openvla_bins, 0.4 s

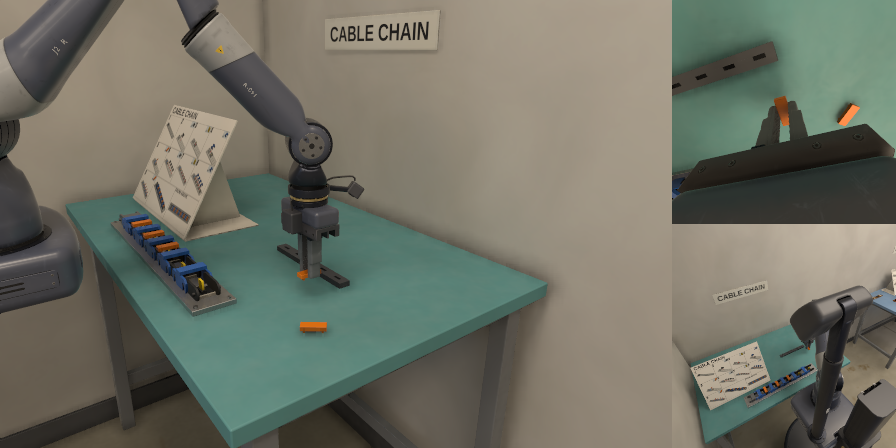R -46 78 859, -1 94 33, 60 27 -75, 15. Base. Camera 414, 1 -94 -33

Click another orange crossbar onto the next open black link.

78 101 132 124 127 132 0 128 128 128
